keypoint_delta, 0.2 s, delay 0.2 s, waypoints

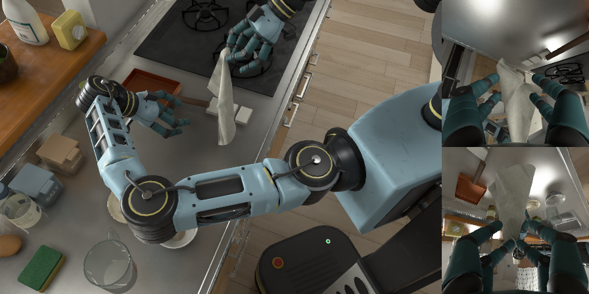R 32 566 624, -64 73 -22, 33 0 -95, 40, tips 19 -28 131, 19 28 131, -19 8 131, -19 -8 131. L -113 711 564, 69 67 28, -37 0 93, 50, tips 19 34 131, 19 -33 131, -19 -33 131, -19 33 131. Camera 895, 0 83 55, 100 0 0

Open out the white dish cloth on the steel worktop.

R500500500499500504502500496t500500500i500500501m500499499r500502499 L500499501499500503502500495t500500500i500500500m500500500r500500499
